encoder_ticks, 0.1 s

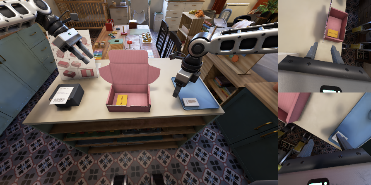R joints 110 45 -121 105 100 -70 6, 437 -204 129, 0 1 -100, 75 -66 0, 76. L joints 101 38 -104 55 134 -86 -77, 556 222 229, -9 -54 -84, -100 5 7, 45. Torso joints 447. Base. Camera 118 -2 477, 66 -2 -75, -3 -100 0
3303,2555,675,3247,3189,1246,2121,76,3198,2486,867,2672,3575,1068,1167,45,447,0,0,2048

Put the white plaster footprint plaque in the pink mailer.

3296,2629,674,3230,3170,1223,1879,76,3198,2486,867,2672,3575,1068,1167,45,447,0,0,2048
